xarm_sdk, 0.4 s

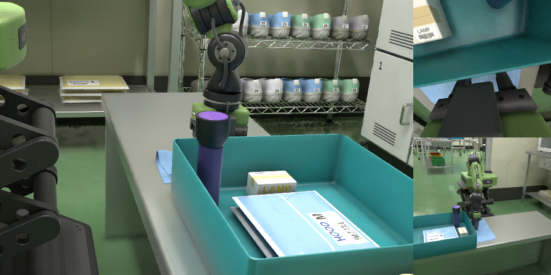R 465 -129 16, -6 -3 -100, -100 0 6, 54. Camera 175 -1013 400, 28 90 -33, 96 -27 7
arm.set_servo_cartesian([464.6, -129.3, 16.3, 176.8, -1.9, -90.1])
arm.set_gripper_position(490)

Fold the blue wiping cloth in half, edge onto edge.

arm.set_servo_cartesian([445.6, -129.1, 13.0, 177.2, -1.9, -89.9])
arm.set_gripper_position(700)
